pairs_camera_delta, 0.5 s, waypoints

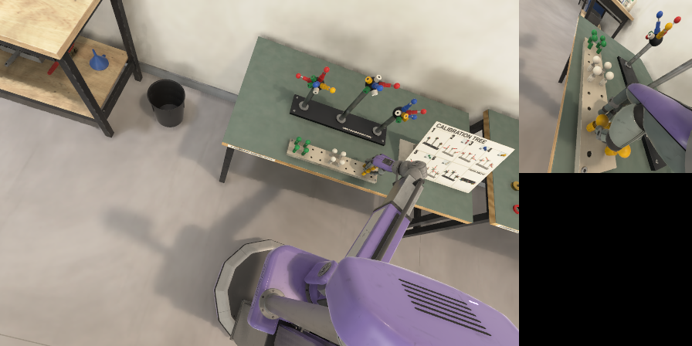R 528 -14 1382, -20 33 92, -70 -71 10, 17, tips 15 32 121, 24 65 123, 6 64 122, -9 31 75, -18 32 67. Base. Camera 1960, 20 -33 -92

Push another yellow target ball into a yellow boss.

position x=+3 y=-6 z=-14 grip=-15 thumb thumb_x=+3 thumb_y=+20 thumb_z=-8 index index_x=-2 index_y=-16 index_z=-4 middle middle_x=-1 middle_y=-10 middle_z=-4 ring ring_x=+0 ring_y=-1 ring_z=-6 little little_x=+2 little_y=-1 little_z=-7 | base forward=+0 left=+0 turn_left=+0.0
